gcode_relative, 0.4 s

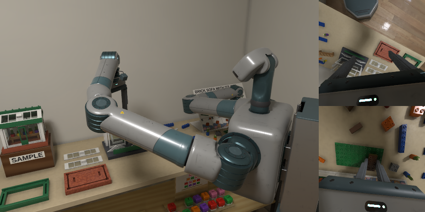R 324 -646 837, 0 0 -100, 57 82 0, 30. L 668 82 1123, 0 0 -100, 0 100 0, 128. Base. Camera -99 849 1561, 52 -78 -35, -83 -55 -2

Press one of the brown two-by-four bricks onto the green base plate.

T1 G91 G1 X-0.9 Y7.8 Z-2.0 A0.0 B0.1 C0.5 S0.0
